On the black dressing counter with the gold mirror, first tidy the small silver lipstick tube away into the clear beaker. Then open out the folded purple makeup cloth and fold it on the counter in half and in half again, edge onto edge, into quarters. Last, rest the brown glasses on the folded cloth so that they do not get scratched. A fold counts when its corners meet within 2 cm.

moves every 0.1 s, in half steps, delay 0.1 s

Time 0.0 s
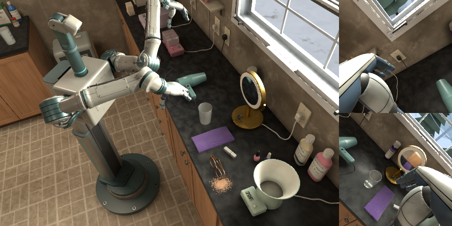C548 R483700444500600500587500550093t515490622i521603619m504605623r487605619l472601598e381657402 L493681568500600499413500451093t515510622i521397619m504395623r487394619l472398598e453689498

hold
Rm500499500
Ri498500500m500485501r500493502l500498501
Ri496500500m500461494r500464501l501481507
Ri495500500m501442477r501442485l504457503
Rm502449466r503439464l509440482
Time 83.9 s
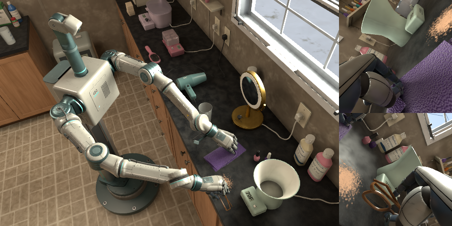C548 R527761364544585472589464529017t514519621i515570622m507532570r492529564l483531556e403718390 L546776423545589503432531566000t522452618i521440622m506464587r492469578l481468571e454704495

L523454495
L515448496500500498500
L508462497
L502486498
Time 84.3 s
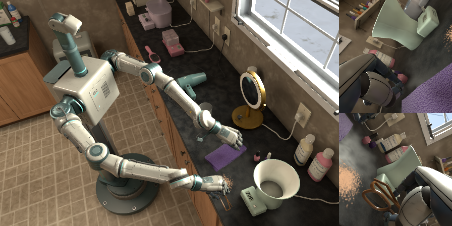C548 R527761364544585472589464529017t515519622i515570622m507532570r492529564l483531556e403718390 L550766422547588503433533566000t522452618i521440622m506464587r492469578l481468571e455703496

hold
hold
L488500496493488505500
L477500493484478512500
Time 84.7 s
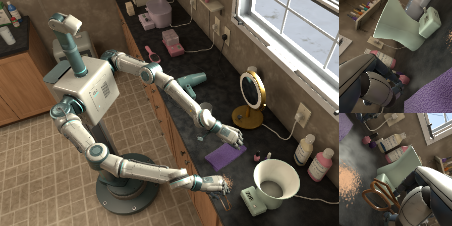C548 R527761364544585472589464529017t515519622i515570622m507532570r492529564l483531556e403718390 L549766422545589503430533563000t522452618i521440622m506464587r492469578l481468571e454702496

L473498490482474514500
L473498492482472516500
L473498492484472516500
L473498494484472514500
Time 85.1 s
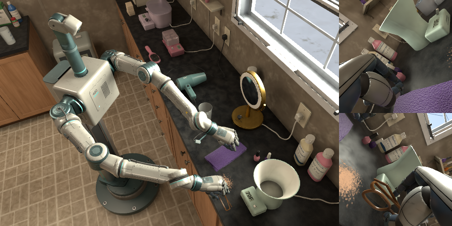C548 R527761364544585472589464529017t515519622i515570622m507532570r492529564l483531556e403718390 L543766420535594499415532543000t522452618i521440622m506464587r492469578l481468571e452699494

L473500492484472514500
L473498492484474514500
L473500492482474516500
L473498494482474516500
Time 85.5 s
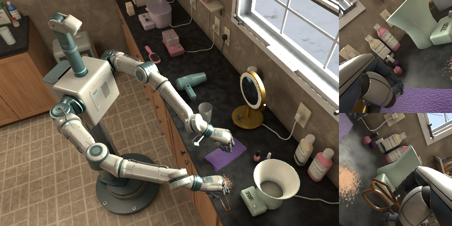C548 R527761364544585472589464529017t515519622i515570622m507532570r492529564l483531556e403718390 L536766418524597492405525518000t522452618i521440622m506464587r492469578l481468571e450697492

L473500494484472516500e498498498
L473498492484472516500
L473500492484474516500
L473498494484474514500
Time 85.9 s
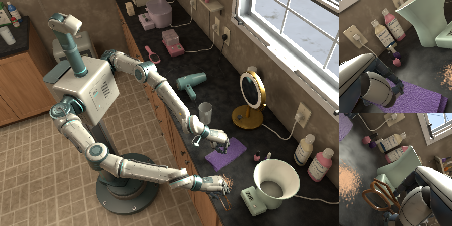C548 R527761364544585472589464529017t515519622i515570622m507532570r492529564l483531556e403718390 L530766416515598485401515498000t522452618i521440622m506464587r492469578l481468571e449696491

L473500494484474514500
L473500494484474514500
L473500494484472516500
L473500492484472516500
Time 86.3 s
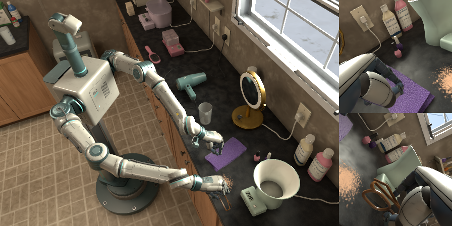C548 R527761364544585472589464529017t515519622i515570622m507532570r492529564l483531556e403718390 L523766414508596474404501473000t522452618i521440622m506464587r492469578l481468571e448694490

L473500492482474516500
L475500494484476514500
L484500498491484509500
hold
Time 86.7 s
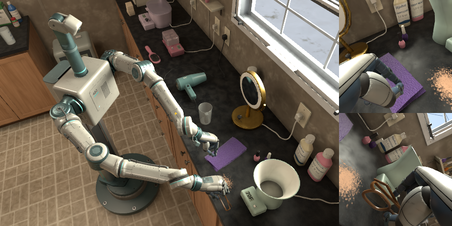C548 R527761364544585472589464529017t515519622i515570622m507532570r492529564l483531556e403718390 L519766413505594466409490460000t522452618i521440622m506464587r492469578l481468571e447693489

hold
L500500500
Lt498512505
Lt497526504
Lt496533505
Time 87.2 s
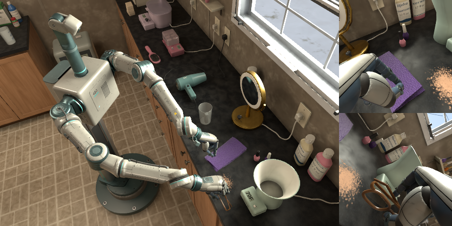C548 R527761364544585472589464529017t515519622i515570622m507532570r492529564l483531556e403718390 L519766413505594466409490460000t521457620i521441622m506464587r492469578l481468571e447693489

Lt496533502
Lt497521501
Lt498515500
Lt498514499
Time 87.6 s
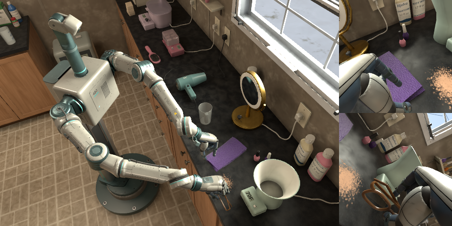C548 R527761364544585472589464529017t515519622i515570622m507532570r492529564l483531556e403718390 L519766413505594466409490460025t517493624i521442622m506464587r492469578l481468571e447693489

Lt499513499
Lt499512498
hold
hold
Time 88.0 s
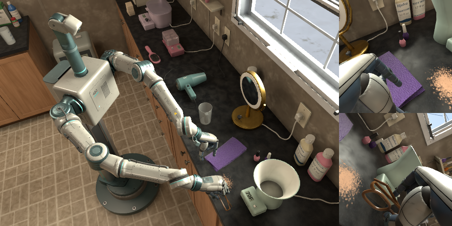C548 R527761364544585472589464529017t515519622i515570622m507532570r492529564l483531556e403718390 L519766413505594466409490460041t515509622i521442622m506464587r492469578l481468571e447693489

L502526502500500502500t500501500
L505550507499500506500
L505554505
L506540503498500502500
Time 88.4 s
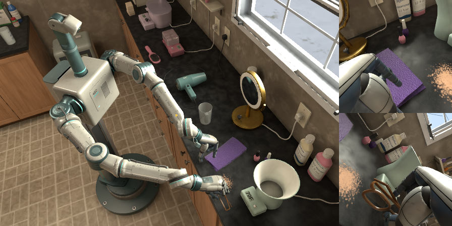C548 R527761364544585472589464529017t515519622i515570622m507532570r492529564l483531556e403718390 L519773414502594466409488460042t515510622i521442622m506464587r492469578l481468571e448698489

L500532500
L500522500
L498514500
hold
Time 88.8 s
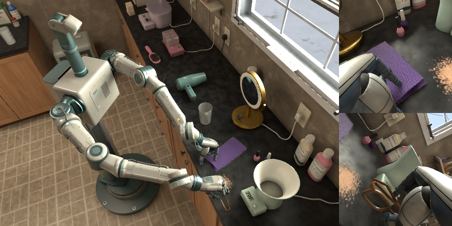C548 R527761364544585472589464529017t515519622i515570622m507532570r492529564l483531556e403718390 L519778414502594465409487460042t515510622i521442622m506464587r492469578l481468571e448701489

hold
Le508506503
L500504500e515512510
Le518514517
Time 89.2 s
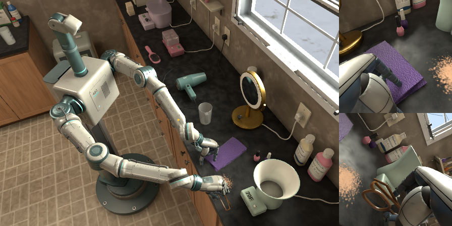C548 R527761364544585472589464529017t515519622i515570622m507532570r492529564l483531556e403718390 L519778414502594465409488460042t515510622i521442622m506464587r492469578l481468571e449702490

Rt502511498 Le520518517
Le518518519
Le519524521
Le516524514
